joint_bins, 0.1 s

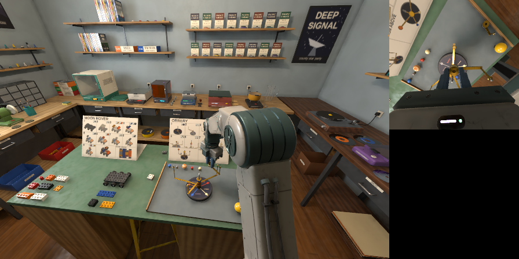R joints -21 22 -11 102 5 56 59, 537 103 190, 1 0 -100, -78 -63 0, 23. Torso joints 524. Base. Camera 13 155 717, 85 5 -53, 5 -100 0

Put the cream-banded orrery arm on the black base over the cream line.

123 128 131 131 127 125 129 0 128 128 128 128
